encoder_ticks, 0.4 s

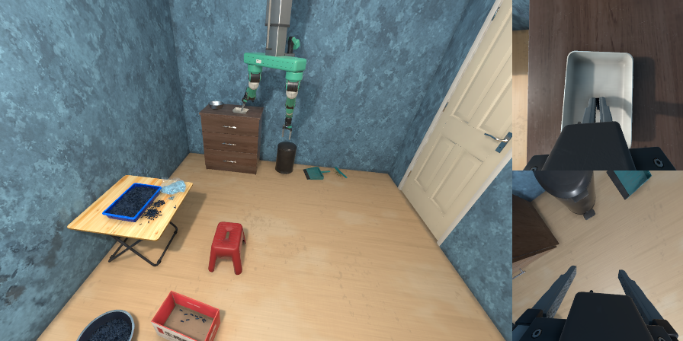R joints -32 41 14 0 -55 32, 336 11 638, 0 0 -100, 0 -100 0, 80. L joints 49 39 58 160 93 -103, 246 607 803, -21 27 -94, 79 61 0, 6. Torso joints 256. Base. Camera -1482 -1147 1587, 64 54 -55, 67 -74 5
1683,2511,2211,2048,1422,2413,80,2606,2489,2711,3873,3104,872,6,256,0,0,2048

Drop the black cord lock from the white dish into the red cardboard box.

1683,2511,2210,2048,1422,2413,80,2605,2370,3095,3872,3258,819,4,256,0,0,2048
